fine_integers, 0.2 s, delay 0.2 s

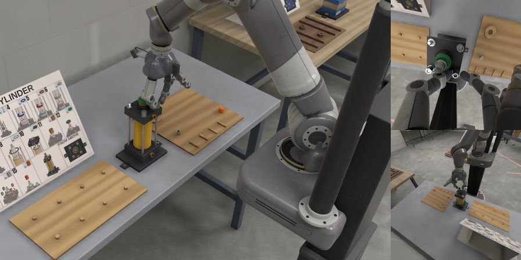R 558 0 218, 0 0 -100, 12 -99 0, 19, tips 0 -22 176, 30 125 157, 0 20 178, -30 123 159. Base. Camera -253 967 1101, 44 -65 -62, -78 -62 10
55835,-29,21849,-31328,-1835,61,1897,0,-2231,17557,3034,12466,15697,0,1996,17794,-3034,12263,15894,0,0,0

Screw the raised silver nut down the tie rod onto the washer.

55955,23,21907,-27685,-14677,13,1870,0,-2197,17546,3034,12453,15764,0,1972,17783,-3034,12602,15593,-1,-6,0
